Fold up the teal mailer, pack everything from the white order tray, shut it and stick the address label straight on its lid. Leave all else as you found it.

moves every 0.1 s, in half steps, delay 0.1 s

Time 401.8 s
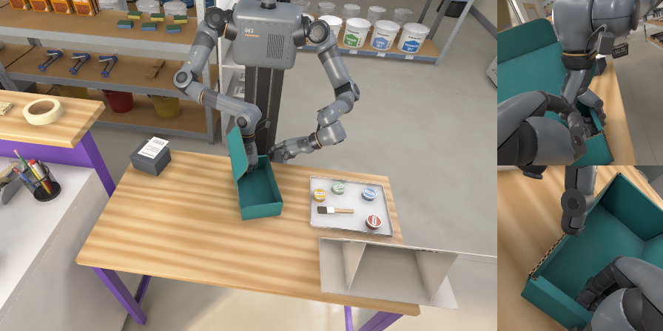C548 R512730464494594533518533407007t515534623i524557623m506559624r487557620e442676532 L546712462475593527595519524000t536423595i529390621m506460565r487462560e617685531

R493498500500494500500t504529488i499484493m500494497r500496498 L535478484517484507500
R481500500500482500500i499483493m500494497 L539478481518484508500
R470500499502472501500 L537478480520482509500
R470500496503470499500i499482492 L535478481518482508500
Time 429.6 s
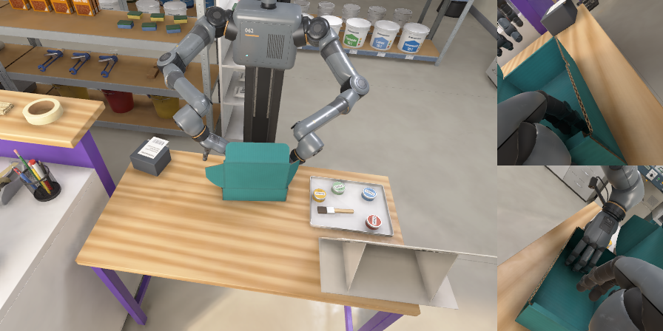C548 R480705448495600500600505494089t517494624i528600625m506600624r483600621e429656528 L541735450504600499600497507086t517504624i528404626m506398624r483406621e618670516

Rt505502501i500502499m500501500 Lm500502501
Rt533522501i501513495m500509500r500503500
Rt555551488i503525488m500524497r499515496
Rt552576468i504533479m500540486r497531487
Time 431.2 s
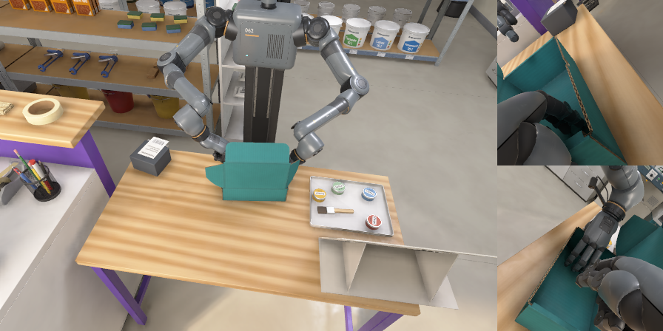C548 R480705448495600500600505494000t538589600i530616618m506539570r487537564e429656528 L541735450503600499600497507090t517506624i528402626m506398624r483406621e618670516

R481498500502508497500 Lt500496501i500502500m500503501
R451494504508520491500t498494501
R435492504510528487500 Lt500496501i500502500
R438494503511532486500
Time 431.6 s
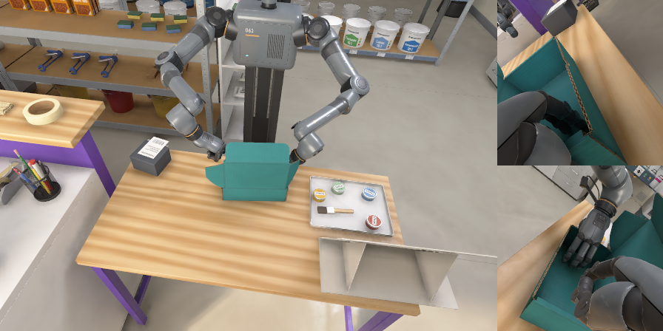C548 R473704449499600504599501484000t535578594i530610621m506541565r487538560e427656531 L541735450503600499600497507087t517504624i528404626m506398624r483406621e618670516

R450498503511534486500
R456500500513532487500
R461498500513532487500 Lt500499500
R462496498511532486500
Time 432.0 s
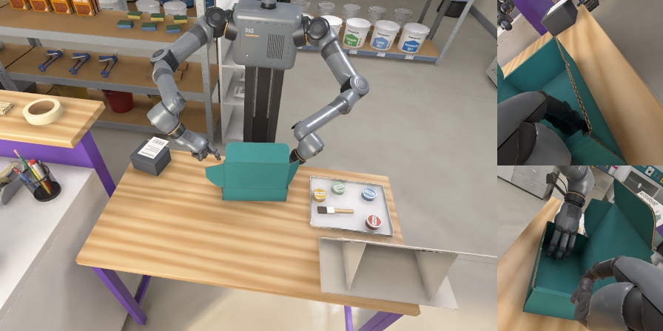C548 R463703450512599511591494460000t535577595i530610621m506541565r487538560e421657537 L541735450503600499600497507086t517503625i528404626m506397624r483406621e618670517

R466496499511532486500e480496523
R471494494511532486500 Li500499500
R478496494510532487500 Lt500501500m500502501
R482496494510532487500 Lt500502500i500498500
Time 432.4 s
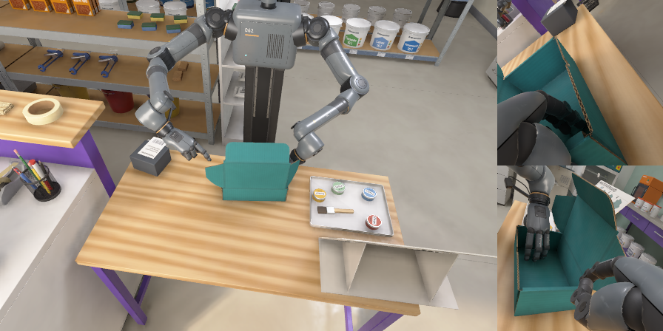C548 R457701450526595515578489438000t535577595i530610621m506541565r487538560e416657542 L541735450503600499600497507086t517503624i528404626m506398624r483406621e618669516

R486494492511532486500 Lt500502500
R490494489511532486500 Lt500499500
R495494488511532486500 Lt500494501i500503500m500504500
R500492484511532486500
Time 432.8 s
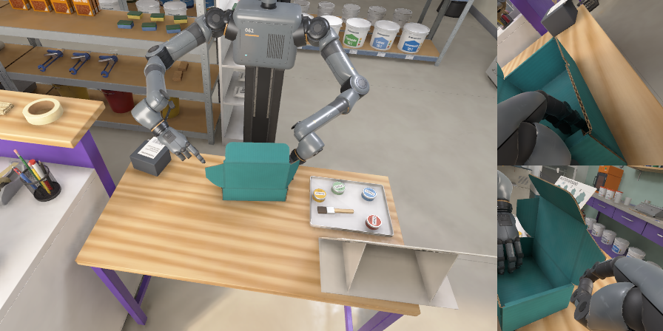C548 R455699448539591514559487420000t535577595i530610621m506541565r487538560e414658546 L541735450503600499600497507091t516507624i528402625m506397624r483406621e618669517

R504492481511532486500
R508492482510532487500 L502510501
R515490479510530487500 Lt500498500i500502500m500505501r500502500
R517490475511532486500
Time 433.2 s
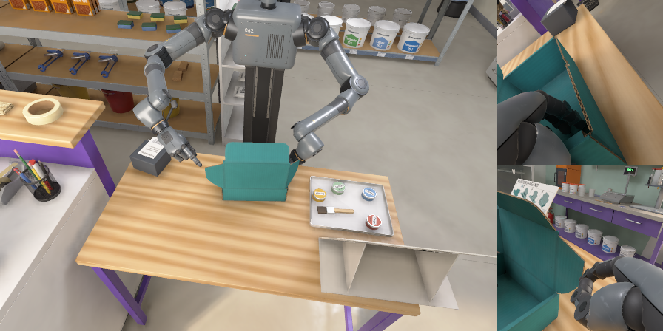C548 R457697444552585510536489407000t535577595i530610621m506541565r487538560e412658549 L541735450503600499600497507083t517501625i528405625m506398624r483406621e618669516

R518490473511532486500e497490498 Lt500499500i500501500m500504501
R519490472510532487500 Lt500501500
R522488471510532487500 Lt500502500
R524490470511532486500 Lt500503500i500499500m500503501
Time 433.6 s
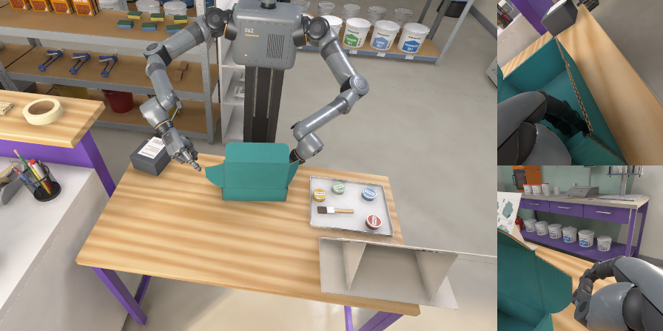C548 R461694438562578503512495401000t535577595i530610621m506541565r487538560e412656548 L540735450503600499600497507083t517501625i528405625m506399624r483407621e617670516

R520490474509524489500
R510496487503512495500 Lt500501500
R502502497
hold
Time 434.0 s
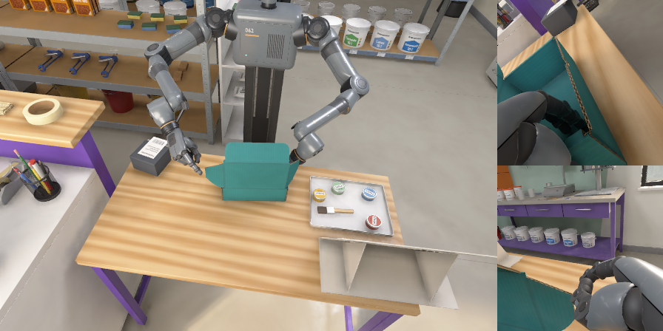C548 R465692434567574498497499400000t535577595i530610621m506541565r487538560e413656547 L541735450503600499600497507087t517505624i528404625m506398624r483408621e618670516

hold
R512516503500502500500
R524528507
R526534506500502500500
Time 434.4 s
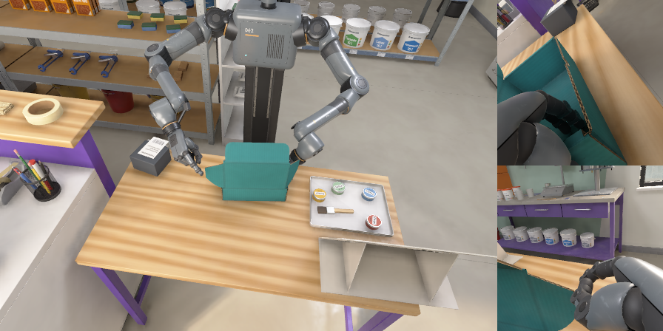C548 R467694434567574497496499400000t535577595i530610621m506541565r487538560e413656547 L541735450503600499600497507087t517505624i528404625m506398624r483408621e618670516

R528534503
R529534498
R528532496500502500500
R523530500497510501500
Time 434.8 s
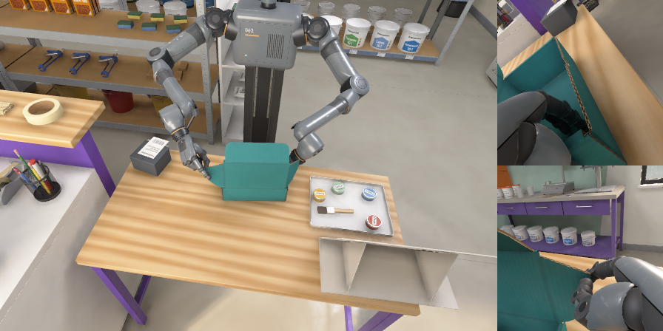C548 R473701435567574496496499400000t535577595i530610621m506541565r487538560e414660547 L541735450503600499600497507087t517505624i528404625m506398624r483408621e618670516

R523524504493518500500
R521516508489526498500
R521514512488530497500 Lt500500499
R522514513488532497500 Lm500503501
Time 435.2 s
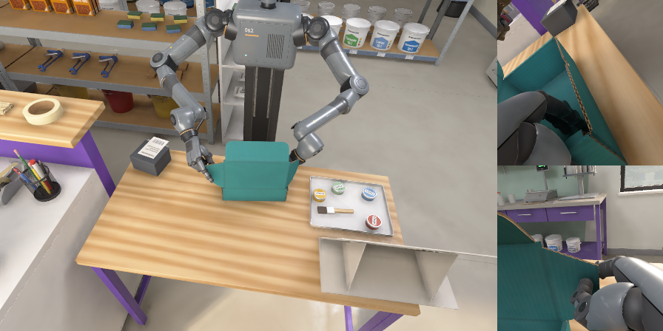C548 R477705436565573481480493402000t535577595i530611620m506541565r487538560e416667551 L541735450503600499600497507087t517505624i528404625m506398624r483408621e618670516

R523512512489534496500 Li500499500
R526510511491536495500t500501499i500497501 Lt500501500
R528510512495536497500e568574531
R528508512499536497500
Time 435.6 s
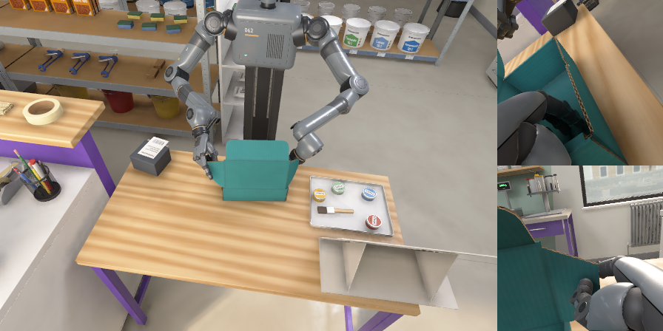C548 R481706438560569459454487412000t535577595i530611620m506541565r487538560e426686561 L540735450503600498600497507088t517506623i528403625m506400624r483408621e618670516

R528504512505536496500t501502499i500497501 L503510502
R530504508506534497500
R532502505508534498500t500501500
R530502504511536497500 L502510501
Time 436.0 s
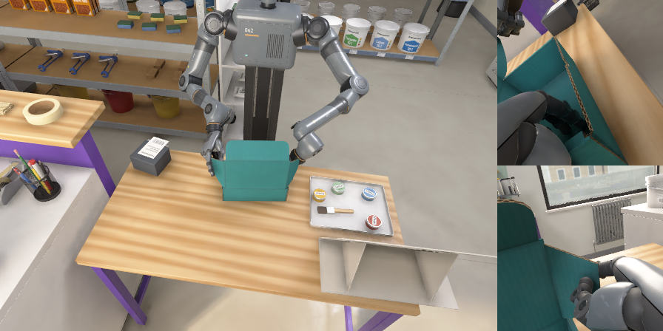C548 R486706440549568446432491427000t536578594i530610620m506541565r487538560e440697563 L541735450503600498600497507088t517506624i528403625m506399624r483408621e618669517

R530500501508534498500
R522502499504520500500t500499500
hold
hold
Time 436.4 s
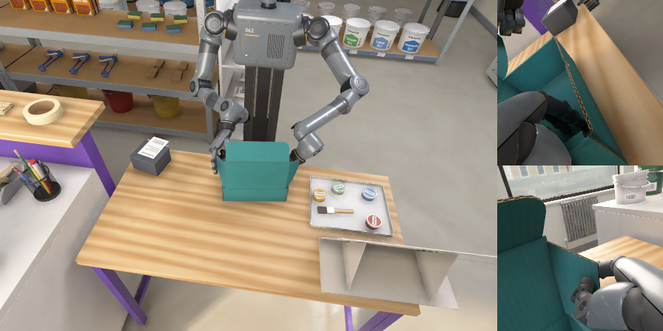C548 R491705440539570440419495441000t535578594i529609621m506541565r487538560e452701560 L541735450503600499600497507088t517506624i528403625m506398624r483408621e618669516

hold
hold
R514498492502510497500i500500501
R524494486504520493500e532498473
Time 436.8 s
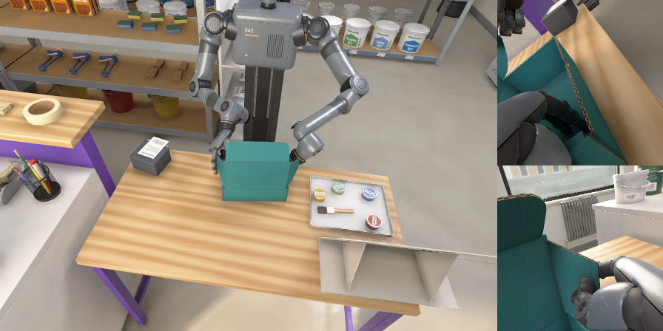C548 R490706440539570440419495442000t535577594i529609621m506541565r487538560e452701560 L541735450503600498600497507088t517506624i528403625m506399624r483408621e618669516

R531492483502520492500e526490464
R529492482501520494500i500499500e517484459
R526492483502518497500i500498500e512480456
R526492483502518497500i500499500e510478455
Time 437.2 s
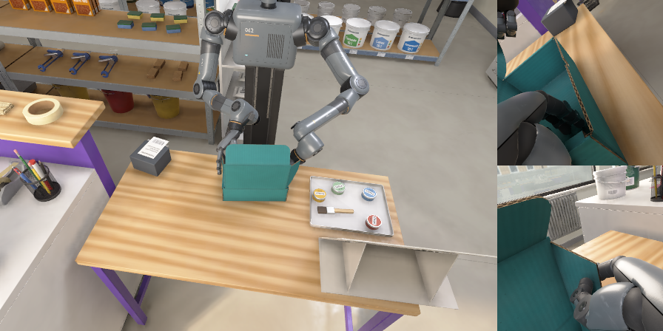C548 R496703437533569435411501455000t535577594i529609621m506541565r487538560e458699553 L541735450503600498600497507088t517506624i528403625m506399624r483408621e618669516

R526490480502518497500i500501500e511476453
R525490478504516498500e514472453
R521492476513512501500e515464446
R519490476521506501500i500501499e516460445
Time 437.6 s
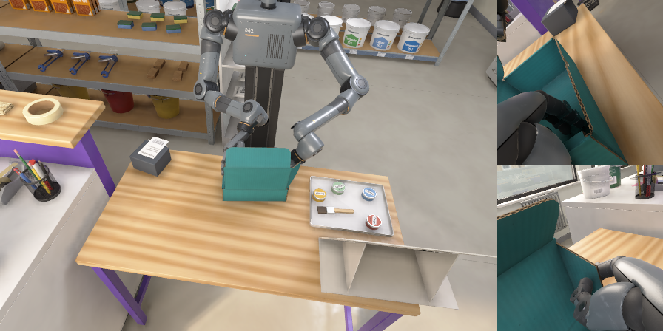C548 R501702433526570434406504467000t535577594i530611621m506541565r487538560e460694543 L541735450503600498600497507088t517506624i528403625m506399624r483408621e618670516

R514492485516502500500e511472465
hold
R501500498i500496501
hold
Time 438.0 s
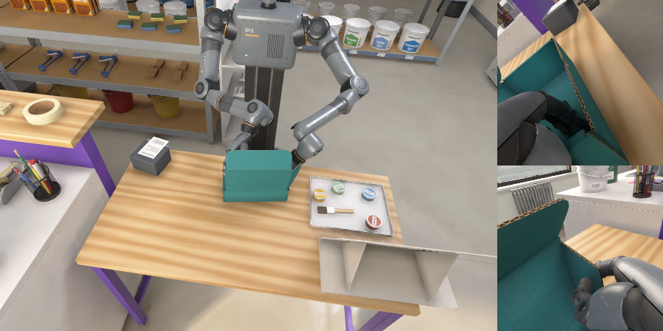C548 R503701430524576440405506470000t535577594i530613619m506541565r487538560e463688536 L541735449503600498600497507088t517506624i528403625m506399624r483408621e618669516

R497502501499498502500i500495502
R480506514497486501500
R462510529495470501500
R455510529499464502500i500496502
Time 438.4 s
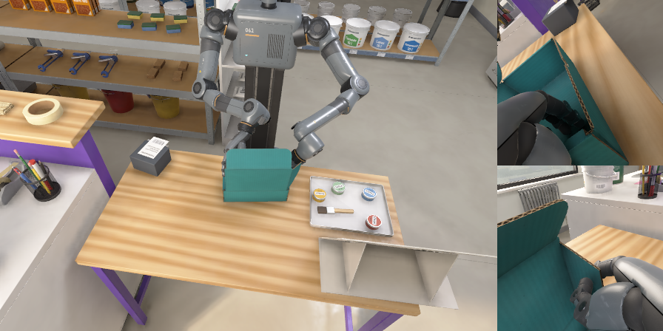C548 R500701433528575440407505463000t535577594i530610620m506541565r487538560e460689538 L541735449503600498600497507088t517506624i528403625m506399624r483408621e618669516

R456506520503464502500i500498501
R462506510505464503500e433492530
R464504506502464504500e436486525
R464492514502472504500i500501499e445486526
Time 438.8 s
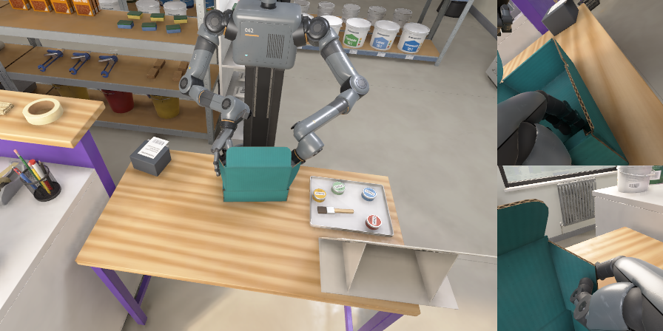C548 R492703437542577451421504439000t535577594i529608622m506541565r487538560e444691548 L541735449503600498600497507088t517506624i528403625m506399624r483408621e618669516

R462478524502480501500i500502499e452488525
R465462532e459488527
R466454538501496498500
R470466527500490496500i500501500
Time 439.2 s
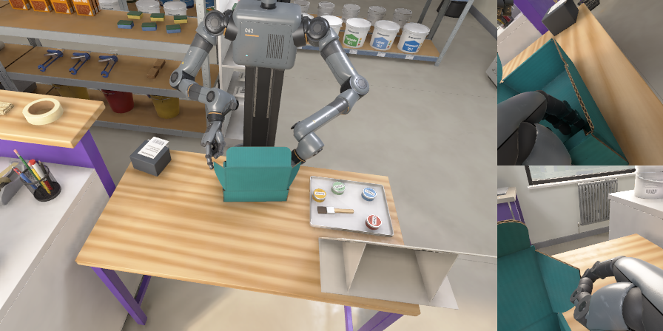C548 R484696444547577457429504429000t535577594i529609621m506541565r487538560e433688554 L541735449503600498600497507088t517506624i528403625m506399624r483408621e618670516

R472486512496480491500
R470498499494474487500
R472506493493470484500
R474510489494468483500
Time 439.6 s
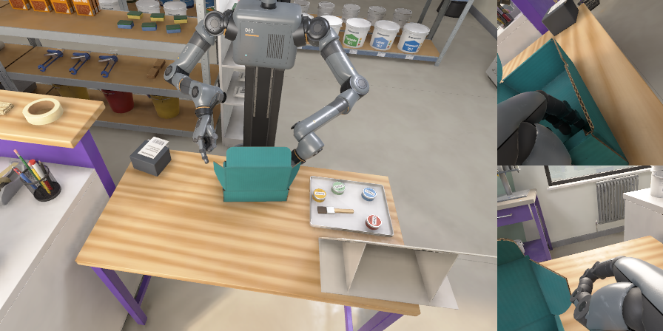C548 R478693447559572464442506419000t535577594i530610621m506541565r487538560e425686561 L541735449503600498600497507088t517506624i528403625m506399624r483408621e618669516

R475510487494468483500
R472510484492468482500
R471510483492468482500
R471512483491468483500
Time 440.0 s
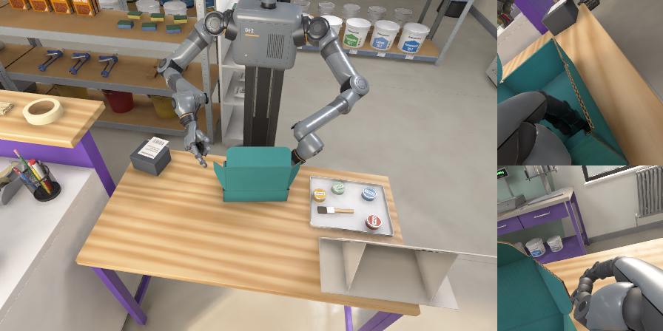C548 R473695445576561477465508407000t535577594i530610621m506541565r487538560e418680564 L541735449503600498600497507088t517506624i528403625m506399624r483408621e618669516

R472512481493468484500
R471514478494470483500
R474512478493472484500
R487508487494482490500
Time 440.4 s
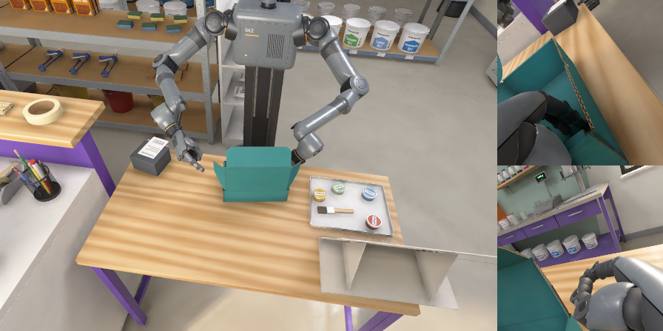C548 R467697441586550493489505401000t535577594i530610621m506541565r487538560e415673559 L541735449503600498600497507088t517506624i528403625m506399624r483408621e618669516

R498502496498492496500
hold
R501502498502500501500
hold
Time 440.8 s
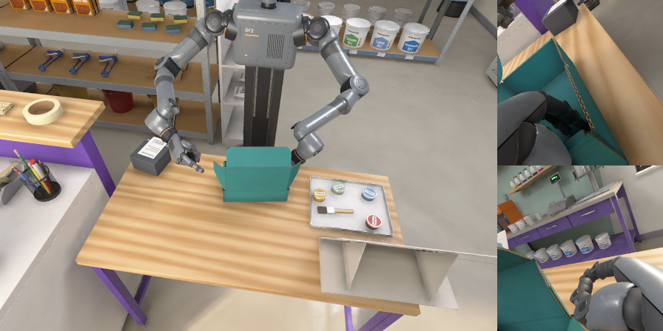C548 R466697441588547497495504400000t535577594i530610621m506541565r487538560e418675556 L541735449503600498600497507088t517506624i528403625m506399624r483408621e618669516

R498502499 L502504504
L501476505
R500500500 L499442506
L498420503t500501500i500497500m500499500r499492500
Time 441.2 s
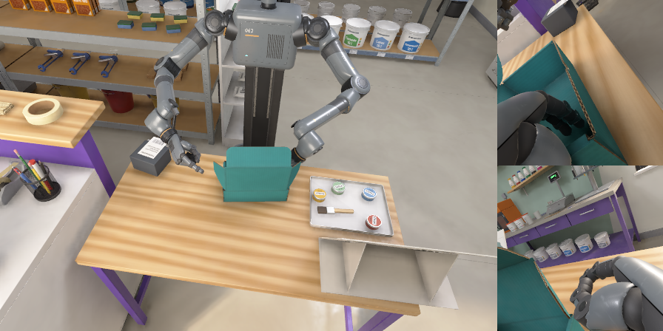C548 R466697440588547497495504400000t535577594i530610621m506541565r487538560e418674556 L541731450504600499600496507087t517505624i528403625m506401625r483408621e618669516

L500418504m500499500
L503418502
L508426502501498498500
L526456504500486500500
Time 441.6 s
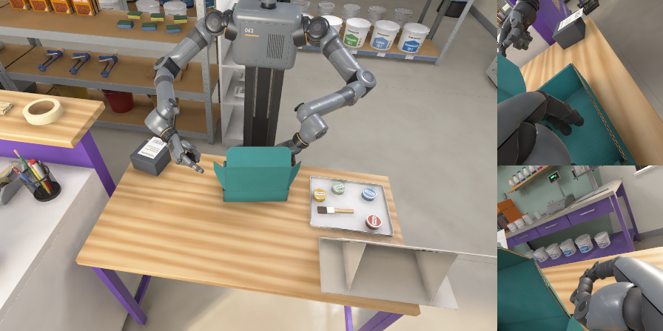C548 R466697441588547497495504400000t535577594i530610621m506541565r487538560e418674556 L541713451505600499600495507090t517507624i528400625m506400625r483400621e622662515

L547482507497474501500
L559496510497468501500
L559496510496468500500
L558496511497468498500
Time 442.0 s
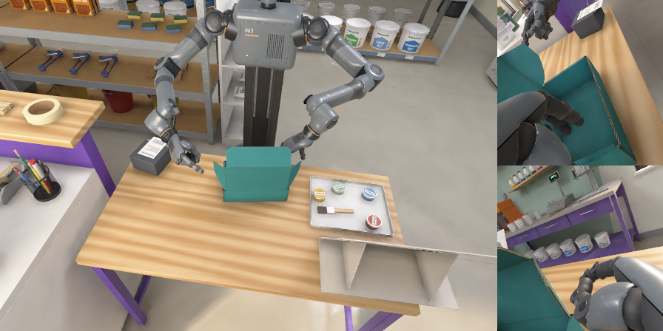C548 R466697441588547497495504400000t535577594i530610621m506541565r487538560e418674556 L551709452505600498596495527090t517507624i528400625m506400625r483400621e631659521

L558494511498468499500e545470545
L557496510498468499500
L557498506496468500500
L553504489496468500500
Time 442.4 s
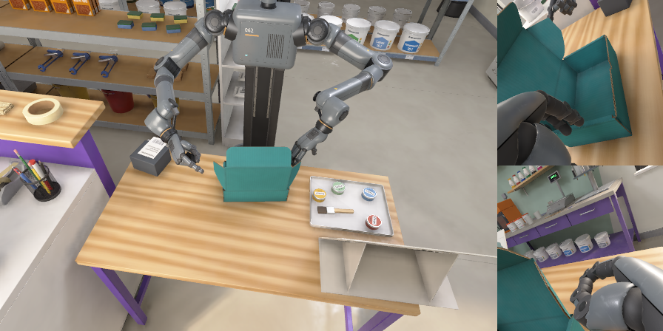C548 R466697441588547497495504400000t535577594i530610621m506541565r487538560e418674556 L564708455507600497587496550090t517507624i528400625m506400625r483400621e641653532

L545508471497470498500
L542510460497470498500
L543508458497470498500
L545506459496470500500
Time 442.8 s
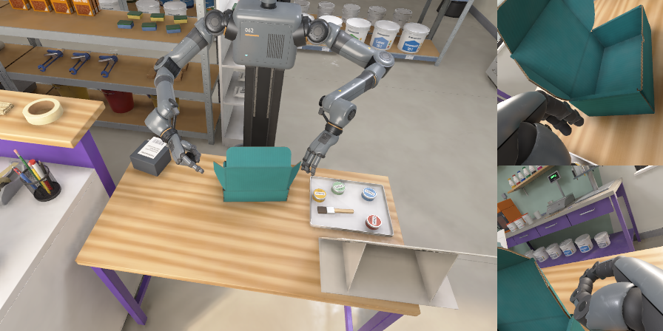C548 R466697440588547497495504400000t535577594i530610621m506541565r487538560e418674556 L574709448508600496572497569090t517507624i528400625m506400625r483400621e644652536

L541506459496472500500
L524514451498476499500
L507522441498478499500
L497524438497480498500
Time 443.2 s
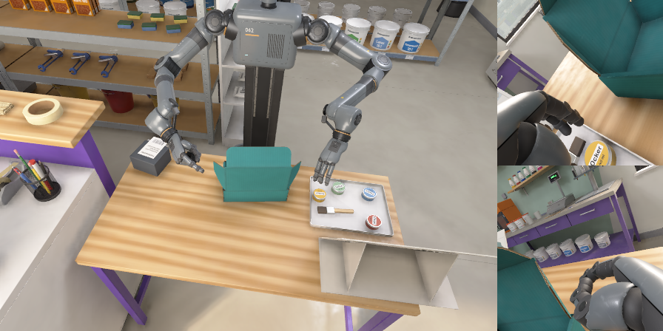C548 R466697441588547497495504400000t535577594i530610621m506541565r487538560e418674556 L581712438509600496557498582090t517507624i528400625m506400625r483400621e642655534

L495520441497482498500
L495512465
hold
L500500500497500501500
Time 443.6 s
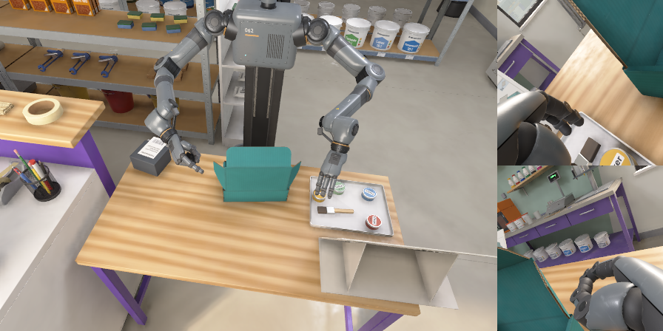C548 R466697440588547497495504400000t535577594i530610621m506541565r487538560e418674556 L580715428510599496548498588090t517507624i528400625m506400625r483400621e635661527

hold
hold
hold
hold
